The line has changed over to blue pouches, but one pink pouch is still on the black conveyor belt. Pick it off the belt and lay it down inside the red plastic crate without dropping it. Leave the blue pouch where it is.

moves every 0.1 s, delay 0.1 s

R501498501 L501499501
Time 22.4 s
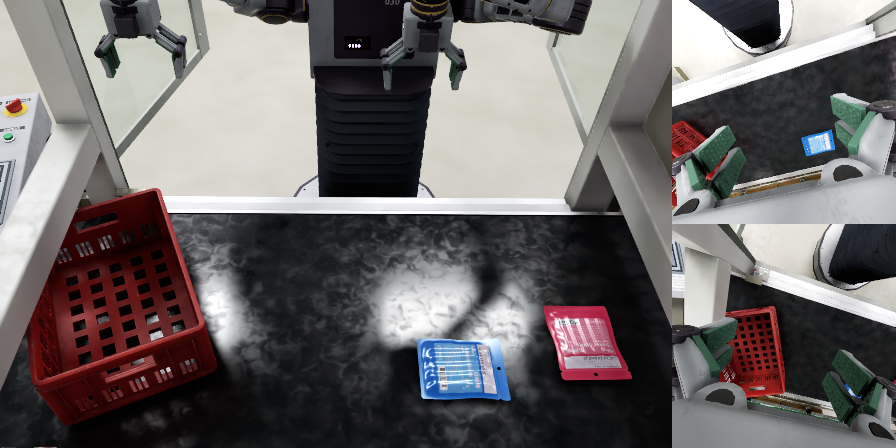C547 R415656492500600500600500498112e398643581 L542664495500600499600500499112e618651544

L504502497500499500500e499499500
L508508491499498499500e502496503
L513515483498496499500e505493505
R502498502 L517521476498494499500e505492506
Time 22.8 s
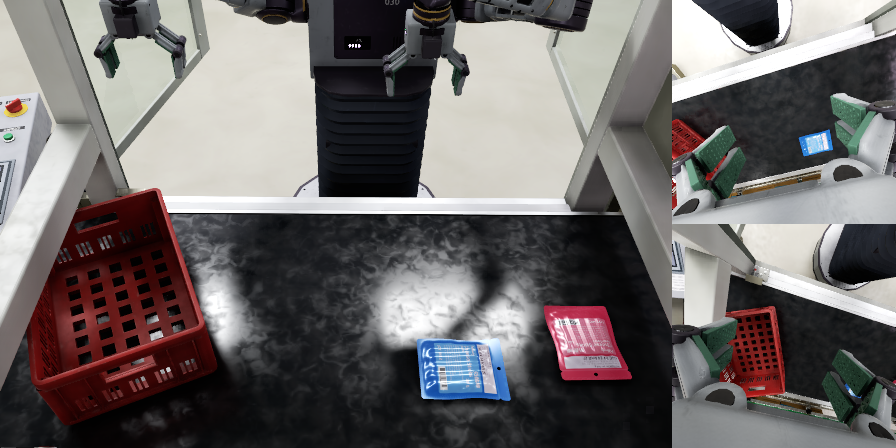C547 R414656492500600500600500498112e398643581 L543667492501600499600499501112e619650545

L521525471498493499500e505493505
L524529469497492498500e504501501
L526530468497492498500
L527533468497492498500
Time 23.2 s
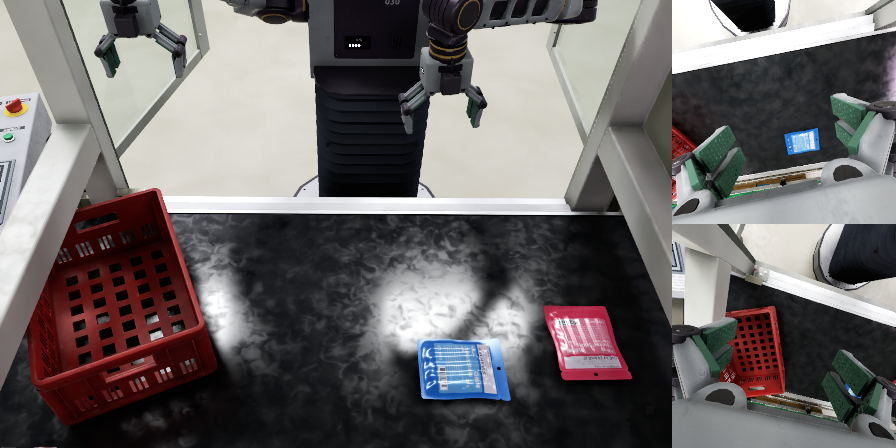C547 R415656492500600500600500498112e398643581 L552678479504600496599496512112e622648547

L527533469496492498500
L527532470496492498500
L528533471496492498500
L529533472496492498500
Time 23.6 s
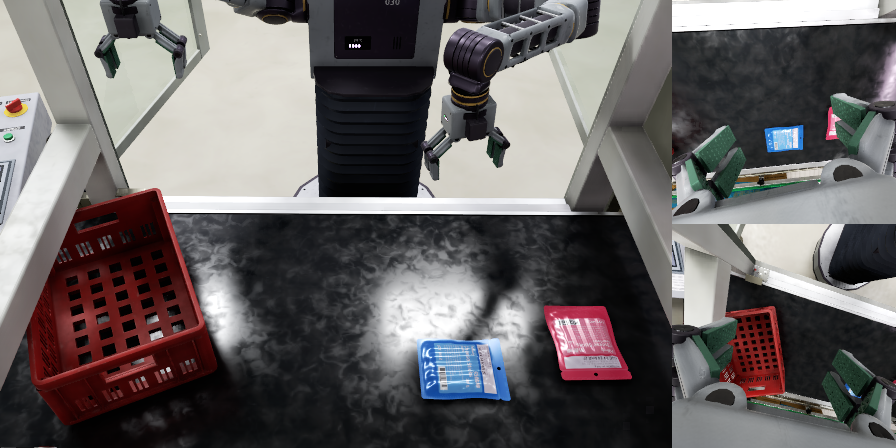C547 R415656492500600500600500498112e398643581 L563693465508599493597494524112e624654545

L530534473496492498500
L530534474496492498500
L530535475496492498500
L531535476496492499500
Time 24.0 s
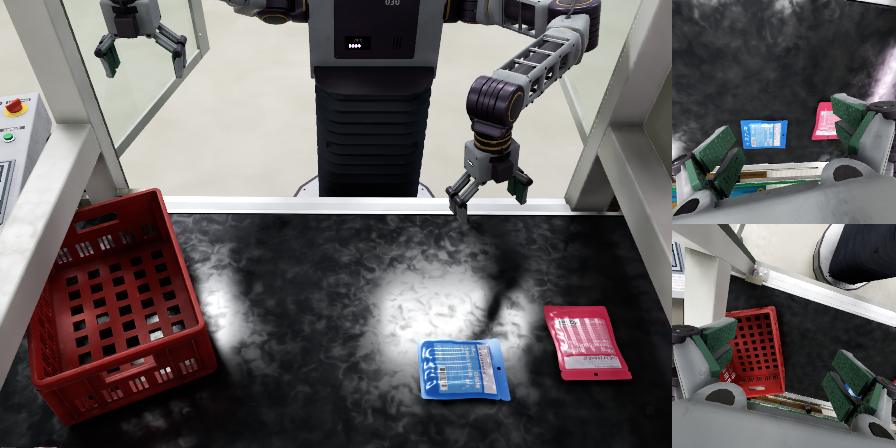C547 R415656492500600500600500498112e398643581 L576708453512599489593493536112e625661543

L531534477495492499500
L532535477495491498500
L533535478496492498500
L533535480496492499500
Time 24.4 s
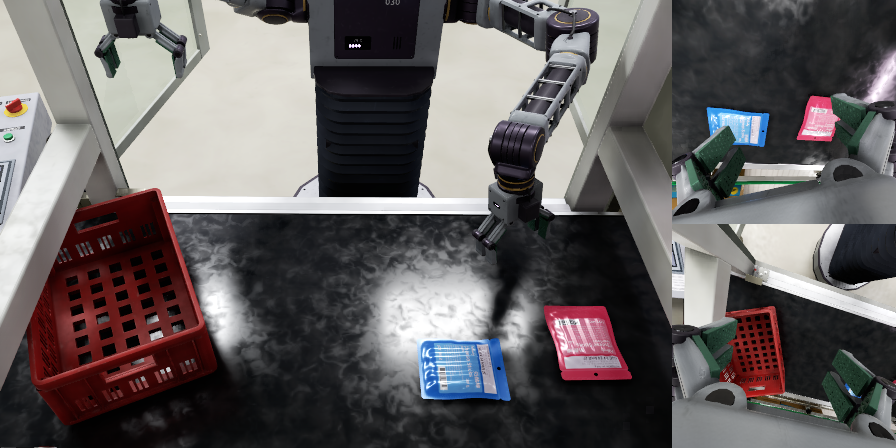C547 R415656492500600500600500498112e397643581 L589723442515598486588493547112e626668541

L533535481495492499500
L533536481495492499500
L533536482495493499500
L534536483495493499500
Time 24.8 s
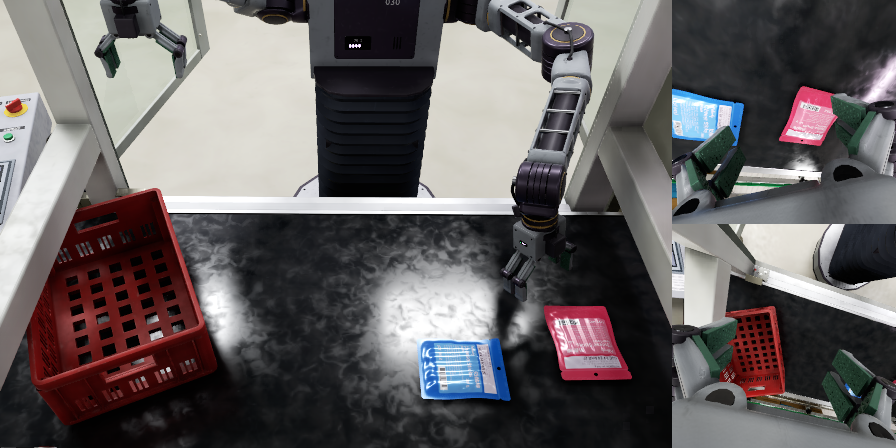C547 R415656492500600500600500498112e397643581 L603739433518597482582495558112e625676540

L535536485495493499500
L535536486495492499500
L533534487495493499500
L529530489496494499500
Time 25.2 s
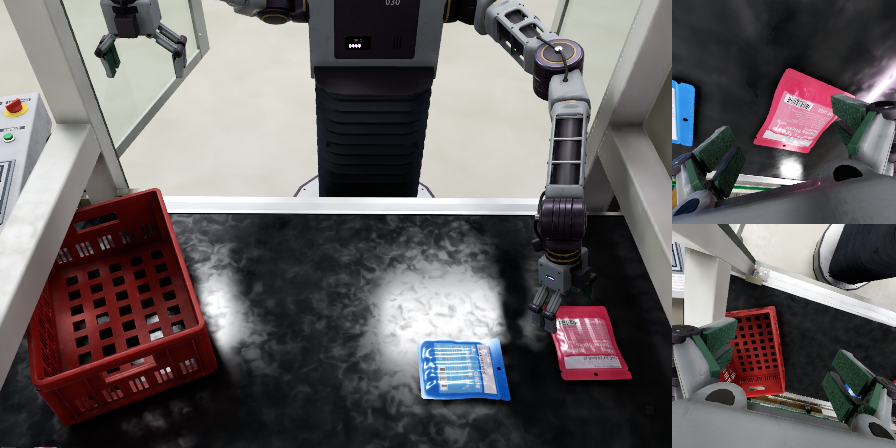C547 R415656492500600500600500498112e397643581 L618755426522595479575498567112e622685538

L524523492497495499500
L517518495497496499500
L510510498
L504504501
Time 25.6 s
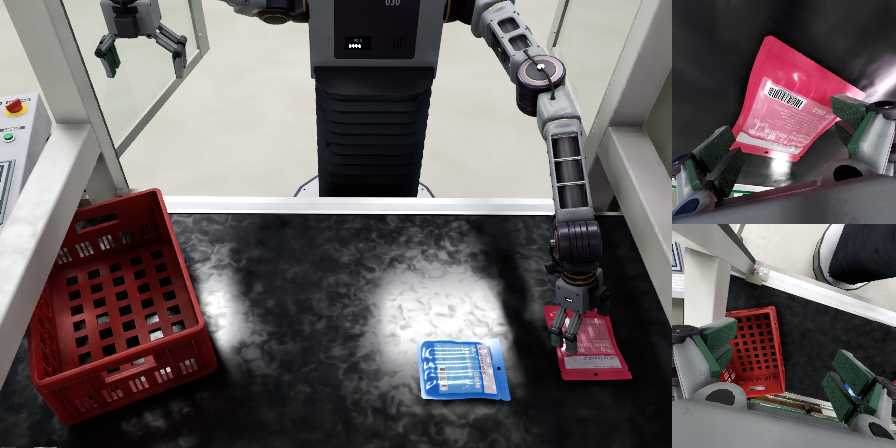C547 R415656492500600500600500498112e397643581 L627765421524594477570499571112e614694535

L500499503499500500500
hold
hold
hold
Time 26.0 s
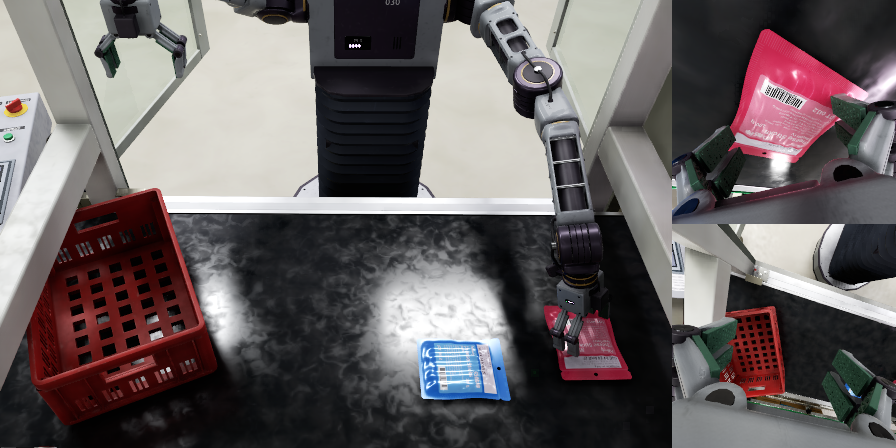C547 R415656492500600500600500498112e397643581 L628765421524594476570500571112e613695535

hold
L500499504
L500501504
L501503504
L500504504
L500504504
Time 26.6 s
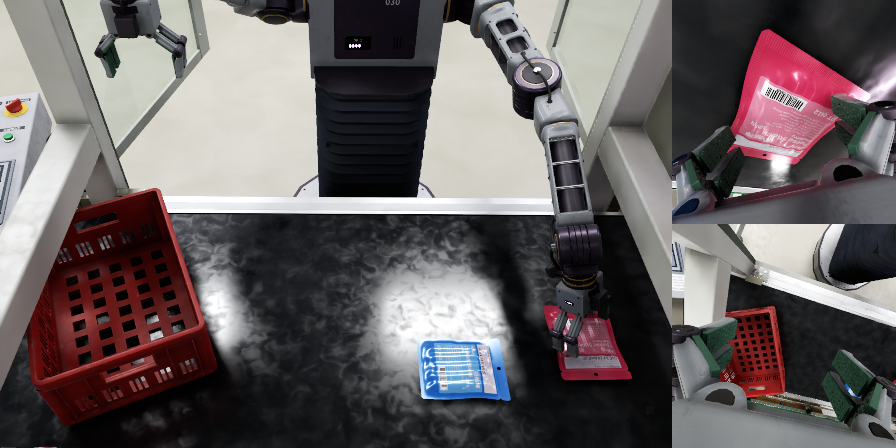C547 R415656492500600500600500498112e397643581 L628766421524594476570500571112e613696535

L500504504
L501504505
L501504505
L501504504
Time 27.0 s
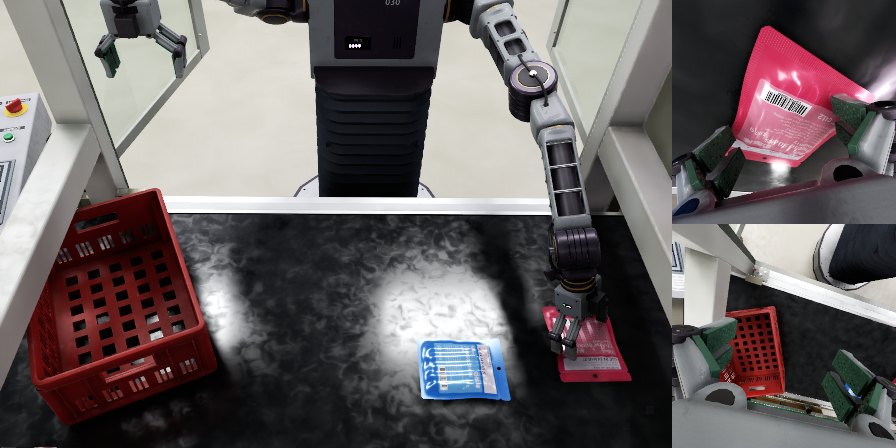C547 R415656492500600500600500498112e397643581 L627769421524594476570500571112e611697535

L500504504
L499504504
L500505505
L500498505
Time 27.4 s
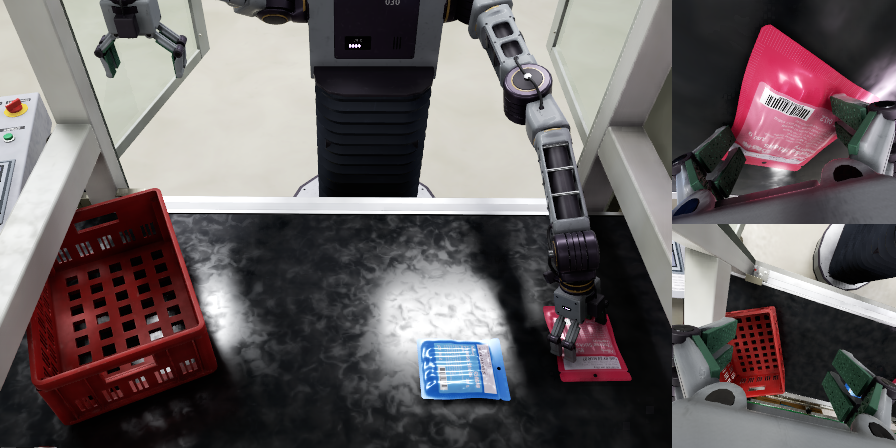C547 R415656492500600500600500498112e397643581 L628771421524594477570500571112e608699534

hold
hold
hold
hold
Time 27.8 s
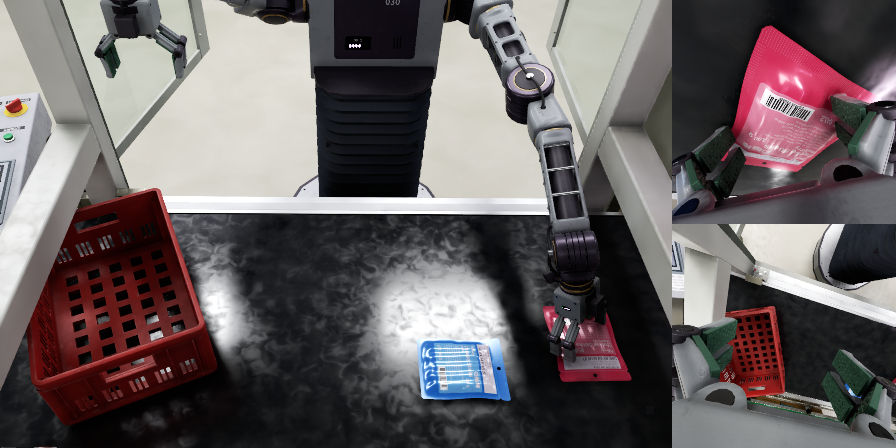C547 R415656492500600500600500498112e398643581 L628771421524594477570500571112e609698535

hold
hold
L500498504500500500460
L499495504500500500490
L498492506499500501490
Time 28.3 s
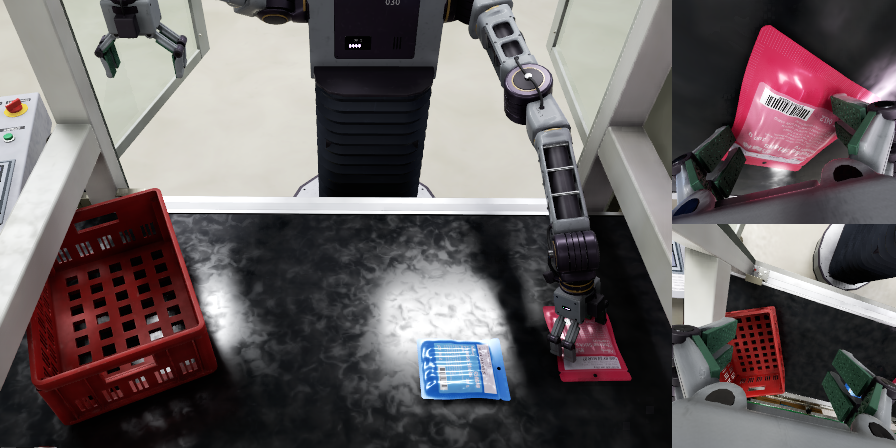C547 R415656492500600500600500498112e397643581 L627770421524594477570499571110e609699535

L499492507499500501490
L500493506500500500490
L499495504500500500490
L499495503500500500490
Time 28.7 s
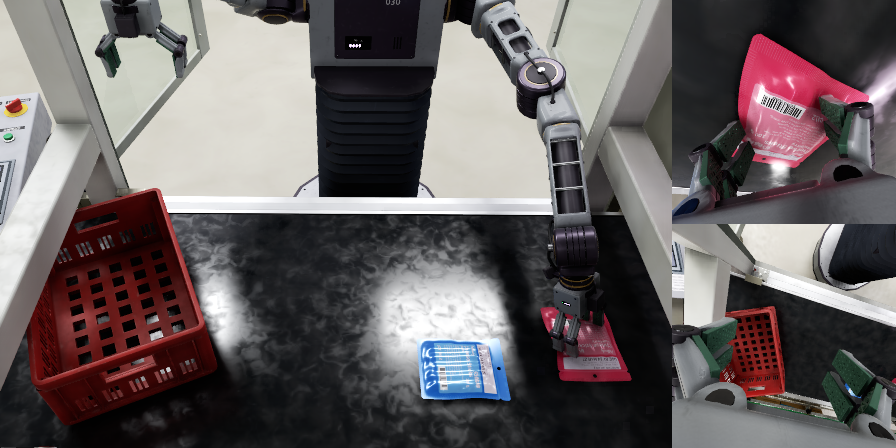C547 R415656492500600500600500498112e397643581 L627768422524594477570500571091e615696536

L500496503500500500490
L499498503500500501490
L500499503500500501490
L500499503500500500490
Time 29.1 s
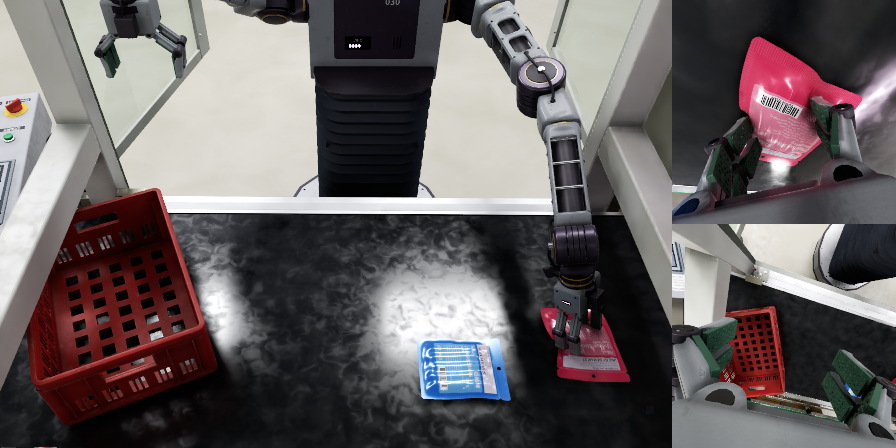C547 R415656492500600500600500498112e397643581 L627767422524594477570500572072e615695536

L500500503499500500490
L500499503499500500490
L500495503500500500490
L499488503500500500490
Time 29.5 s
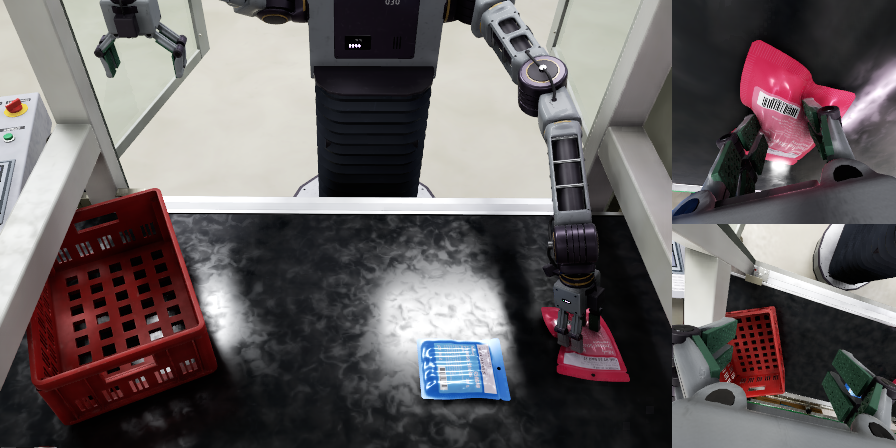C547 R415656492500600500600500498112e398643581 L627766422524594477570500571055e616695536

L497477505499500501490
L494467507499500501490
L489460509500500500490
L484457510500500500490
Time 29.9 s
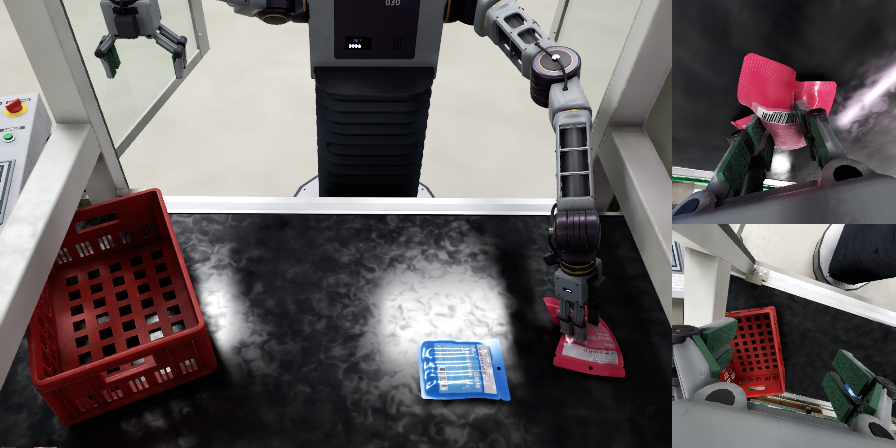C547 R415656492500600500600500498112e397643581 L624757424524594476570500571037e622689537

L483462510500500500490
L485473509501500500490
L491486506501500500490
L497494502500499500490
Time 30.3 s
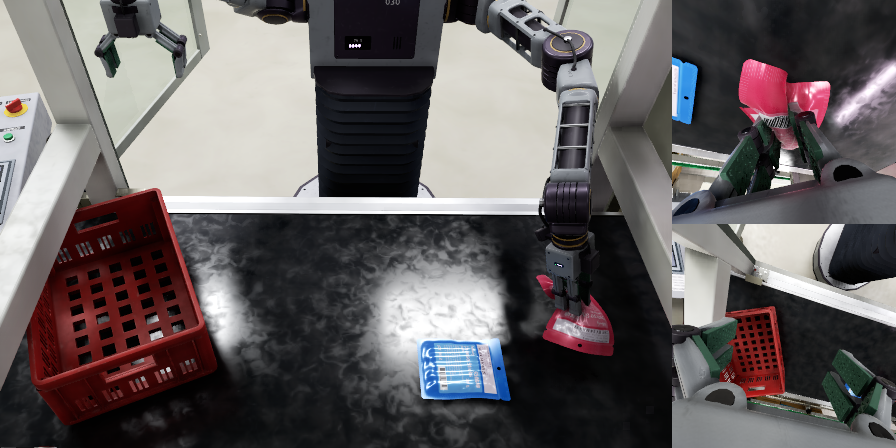C547 R415656492500600500600500498112e397643581 L618743427524594476570500571020e627681540

L501498502500499500491
L501498502500500501493
L501498502500500501494
L500498502500500500500
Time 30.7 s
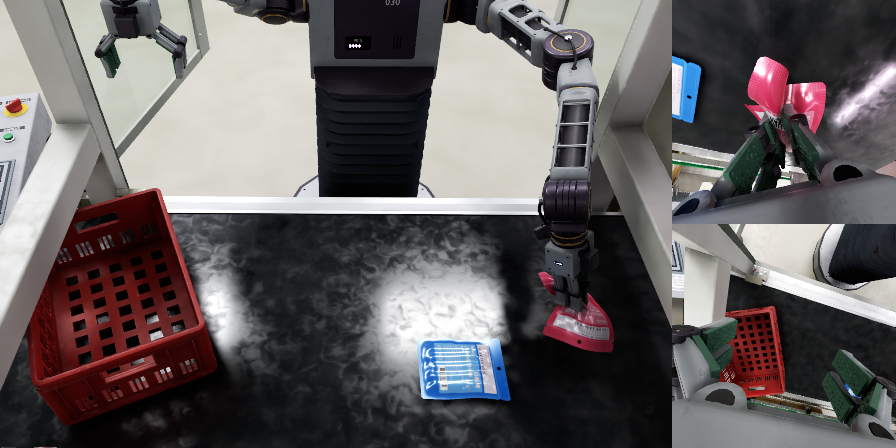C547 R415656492500600500600500498112e398643581 L618743427524594476570500572007e627680540

hold
hold
hold
hold
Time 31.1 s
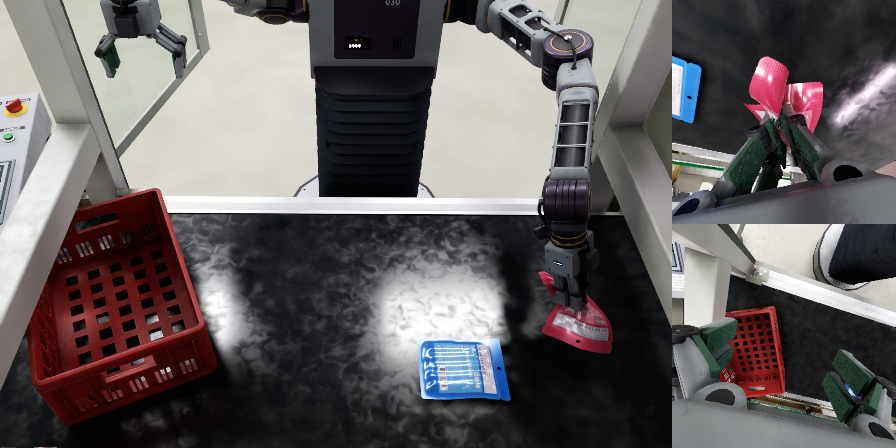C547 R415656492500600500600500498112e397643581 L617743427524594477570500572006e626680540

hold
hold
hold
hold
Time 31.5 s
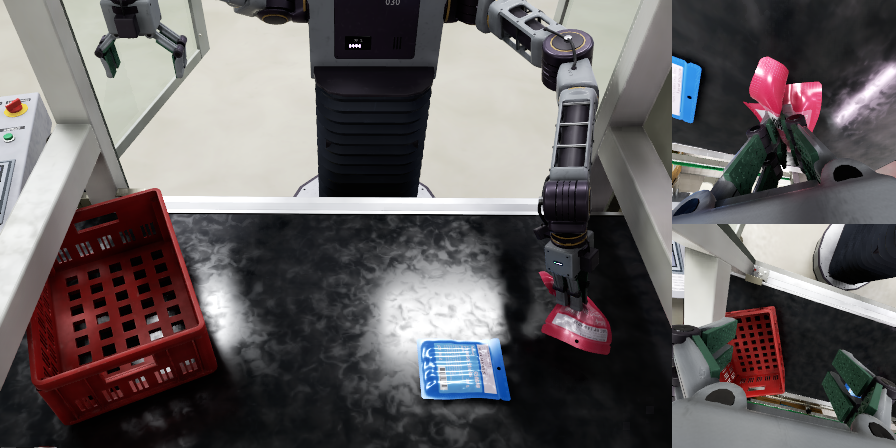C547 R415656492500600500600500498112e397643581 L617743427524594477570500572006e626680540

hold
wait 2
L499498502
L491497504500501500500
L481496506499502500500
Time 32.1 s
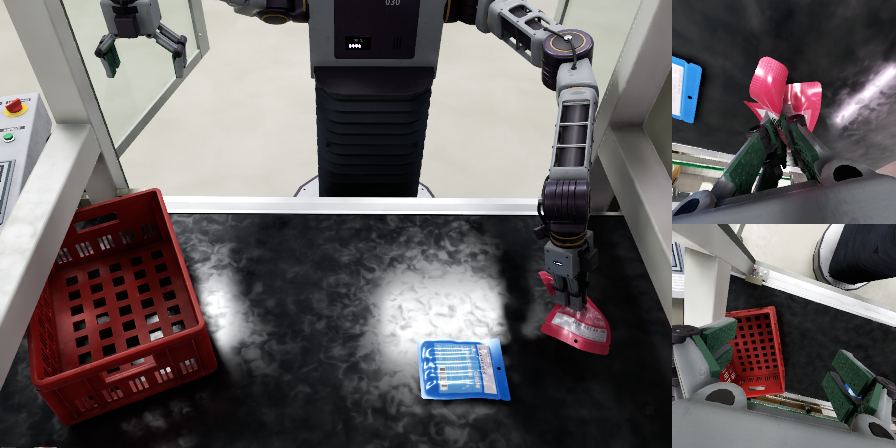C547 R415656492500600500600500498112e397643581 L617743427524594477570500572006e626680540

L470495508499503500500
L463494509499503500500
L456492511499504500500
L452492513499505500500
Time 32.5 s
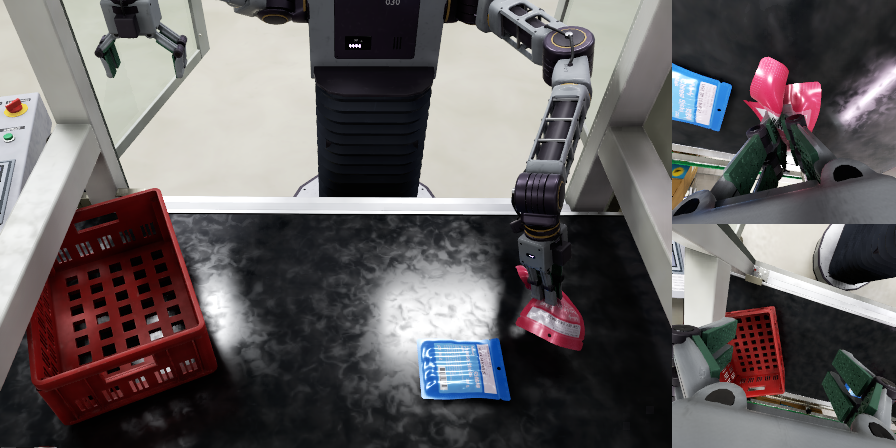C547 R415656492500600500600500498112e397643581 L603741430523594474573501569006e626679540

L451493515499506500500
L450493516499506500500
L451494516498507500500
L450495517498508500500
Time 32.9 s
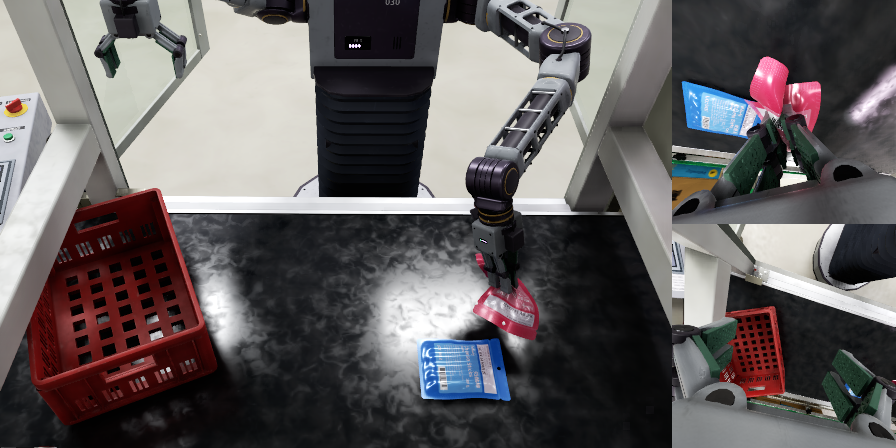C547 R415656492500600500600500498112e397643581 L582739436521593470578502562006e624676539

L451497518498509500500e486494496
L452498518497509499500
L452500519497510499500
L452502520497511499500
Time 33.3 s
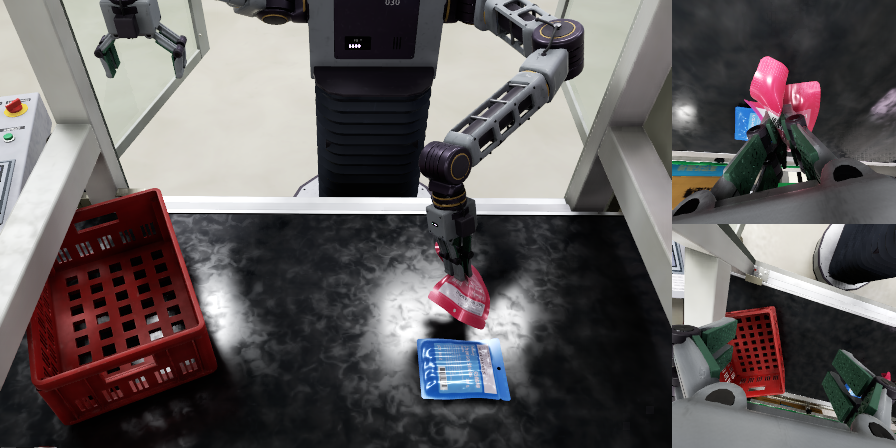C547 R415656492500600500600500498112e398644581 L560738443518591464586503551006e619673538

L453505520497511499500
L454506520497510499500
L454508520497509498500
L454510519497509498500
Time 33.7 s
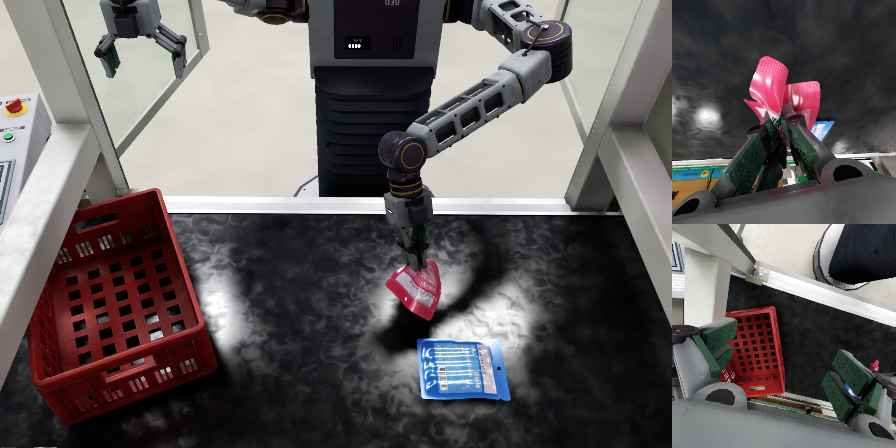C547 R415656492500600500600500498112e398643581 L539741452514589457593503537006e613673536

L453513519497508499500
L455514517497506499500
L461517514498505499500
L468521512499503500500
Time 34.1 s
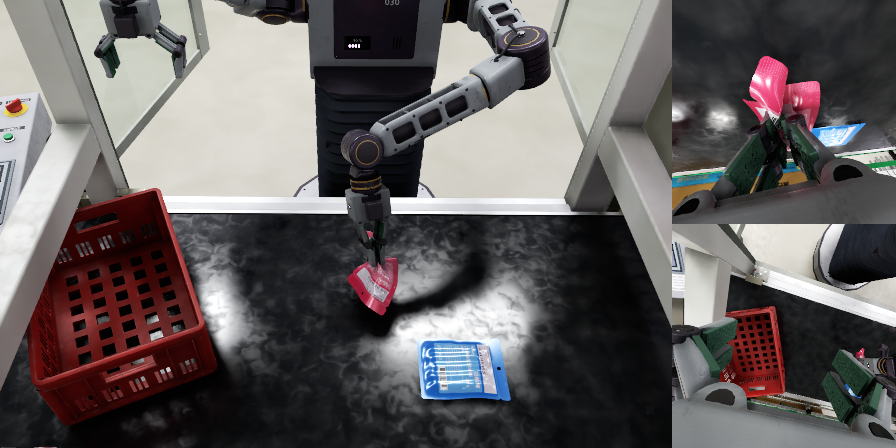C547 R414656492500600500600500498112e398643581 L519748459512587453596501527006e601675533

L477524509499502500500
L484524507
L491522505
L496519503
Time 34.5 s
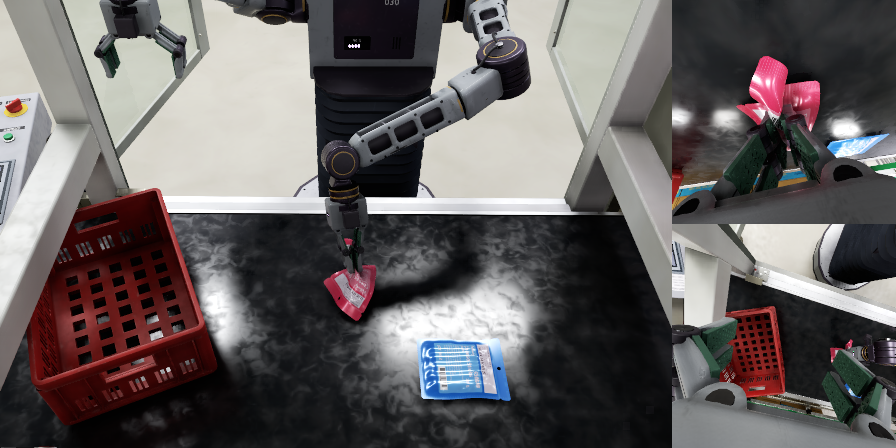C547 R415656492500600500600500498112e398643581 L510759462512587452597501525006e592680532

L499515502
L501510501
L501505501
hold
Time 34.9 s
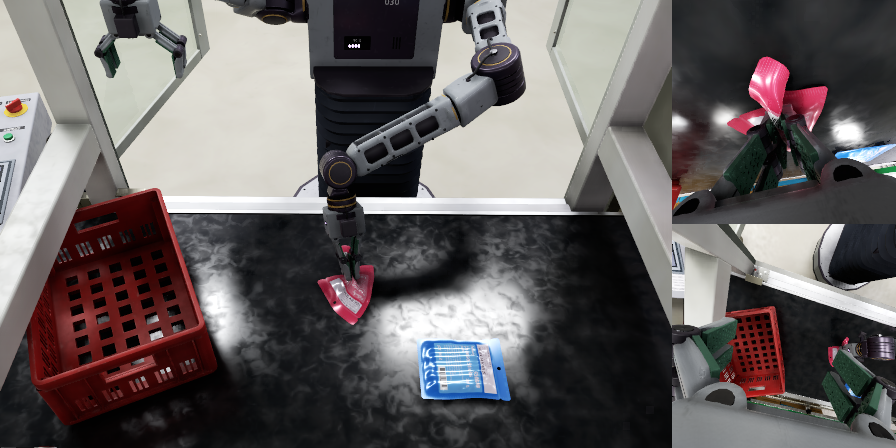C547 R415656492500600500600500498112e398643581 L509765462511587452597501525006e589684532

hold
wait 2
L501498501500500500540
L501497501500500500540
L501496501500500500540
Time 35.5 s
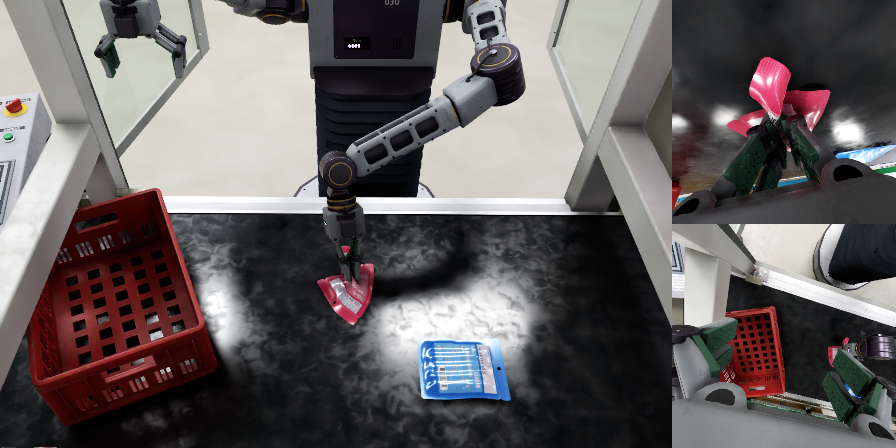C547 R415656492500600500600500498112e398643581 L509765462511587452597501525010e589684532

L501495501500500500540
L501495501500500500530
L501495501
L501491501
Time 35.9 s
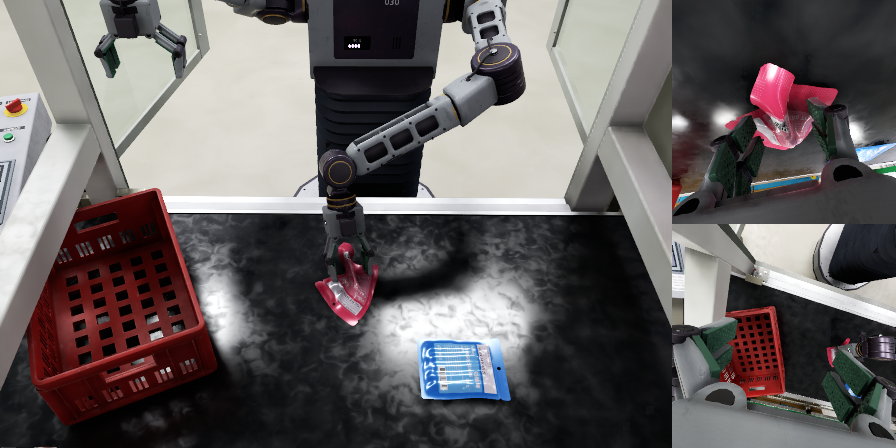C547 R415656492500600500600500498112e398643581 L509764462512587452597501525072e589684532

L501485501
L501476501
L501468501
L501464501
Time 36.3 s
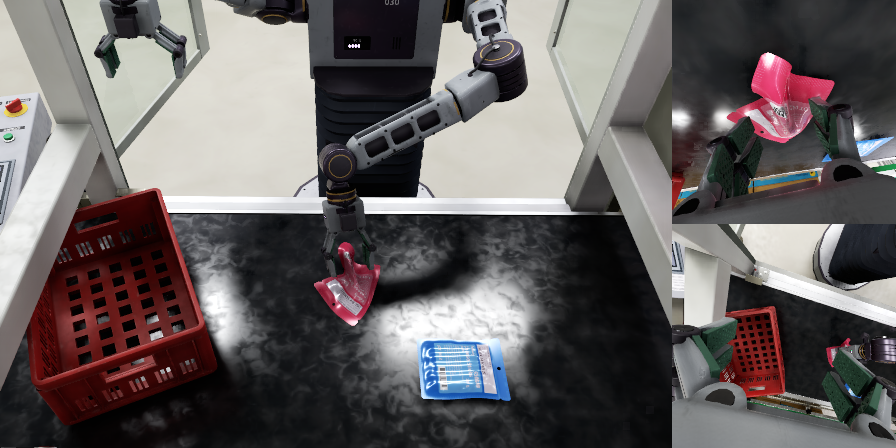C547 R415656492500600500600500498112e398643581 L509758462511587452597501525072e590681532

L501465500
L501471501
L501477501
L501488501
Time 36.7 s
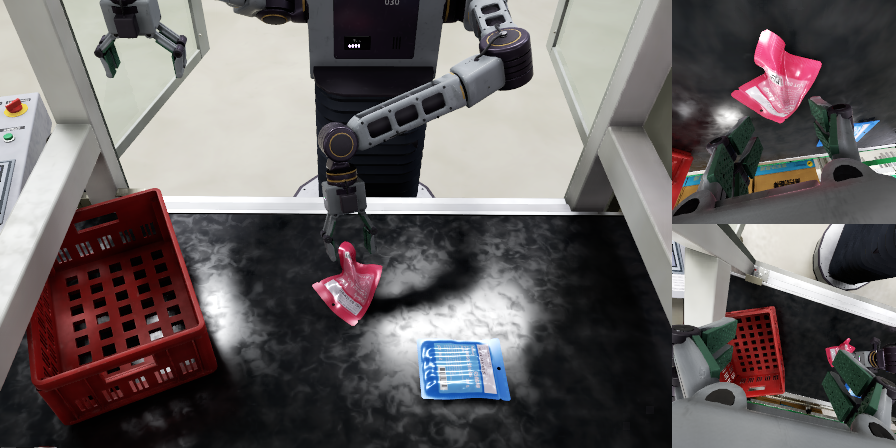C547 R415656492500600500600500498112e398643581 L509744462511587452597501524072e592674533

hold
hold
hold
hold
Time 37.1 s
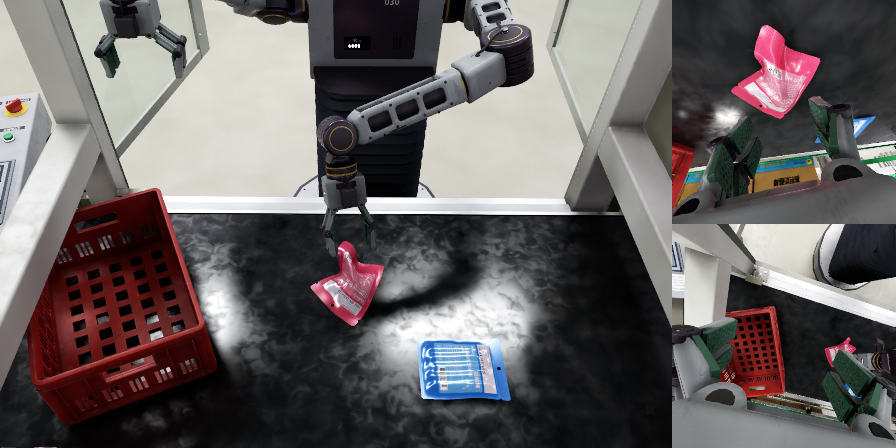C547 R415656492500600500600500498112e398643581 L509742462512587452597501525072e592673533

L502498501
L502497502
L502496502
hold
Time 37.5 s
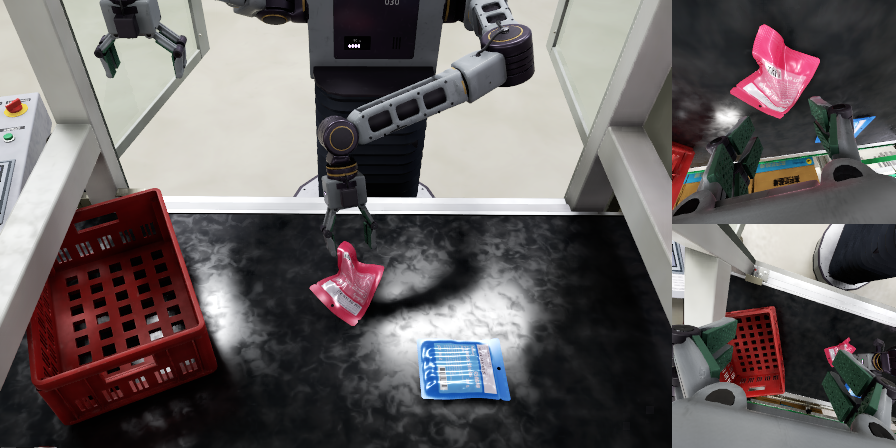C547 R415656492500600500600500498112e398643581 L509741462512587452597501525072e592673533

hold
hold
R508506499 L512492493501500502500
R516515497500499500500 L524486485501501503500
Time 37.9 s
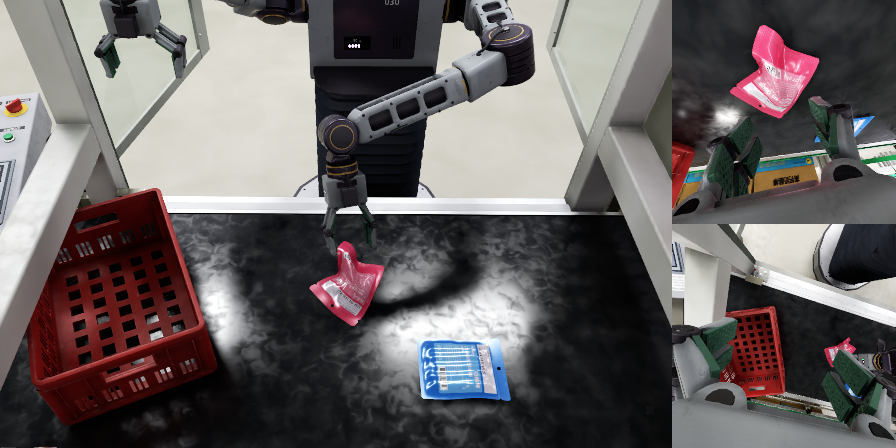C547 R415656492500600500600500498112e398643581 L509741462511587452597501524072e593673533

R524523494 L533482478502501503500
R529528492500498500500 L535482477503500503500
R532534491 L535481476503500503500
R535538491500498500500e504506488 L534481476502501503500
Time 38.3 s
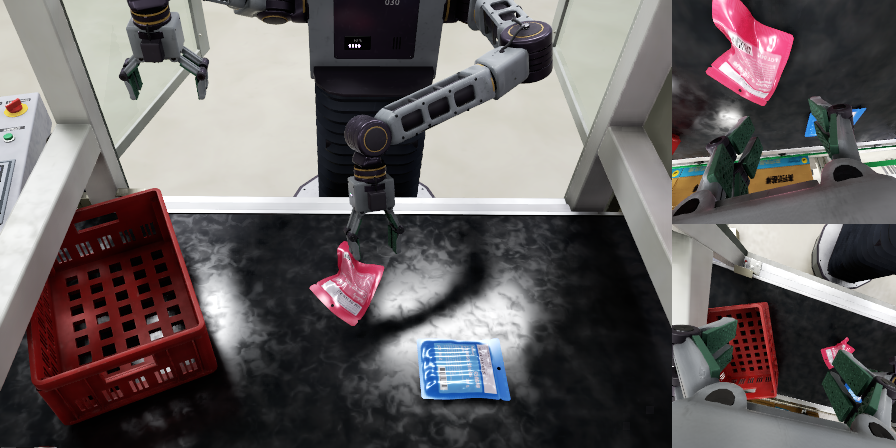C547 R425667489500600500600500500112e397646579 L523734452507589455597504524072e602671534

R537539490e506505487 L535481476502501503500
R537539490499498499500e508505484 L536482476503500503500
R537540490499498499500 L536483476503500504500
R536539490500498499500 L536485476502501504500
